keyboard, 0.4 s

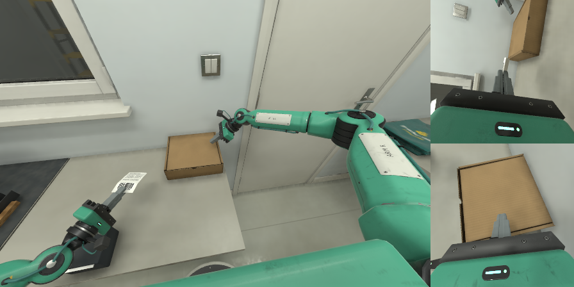R -13 508 561, -69 72 3, -6 -9 99, 0. L -327 468 253, 31 8 95, 1 100 -9, 0. Base. Camera 647, 0 68 73, 100 0 0

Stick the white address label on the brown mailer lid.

R> z3 L> d48 r4 w58 k4 q2
